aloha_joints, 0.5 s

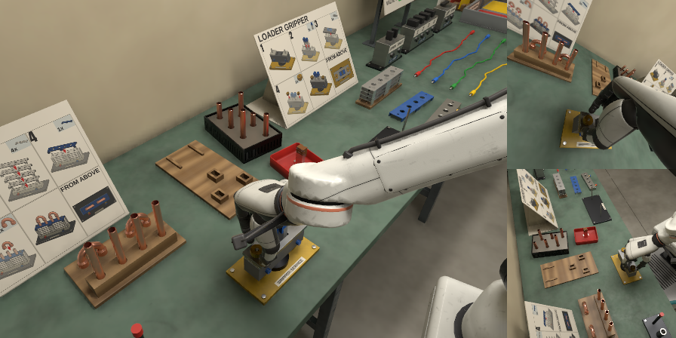R joints -22 -5 128 -60 53 73, 528 83 106, 0 0 -100, 82 -57 0, 22, tips 20 36 176, 21 97 178, 10 61 93, -14 57 83, -31 56 75. Torso joints 430. Base. Camera 314 508 724, 35 -67 -66, -88 -47 1
[-0.388, -0.089, 2.230, -1.041, 0.918, 1.272, 0.16, 0.020, 0.036, 0.176, 0.021, 0.097, 0.178, 0.010, 0.061, 0.093, -0.014, 0.057, 0.083, -0.031, 0.056, 0.075, 0.430, 0.000, 0.000, 0.000]

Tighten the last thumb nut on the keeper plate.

[-0.389, -0.115, 2.205, -1.020, 0.962, 1.210, 0.34, 0.021, 0.017, 0.177, 0.021, 0.115, 0.178, 0.008, 0.062, 0.105, -0.014, 0.057, 0.090, -0.030, 0.056, 0.081, 0.430, 0.000, 0.000, 0.000]
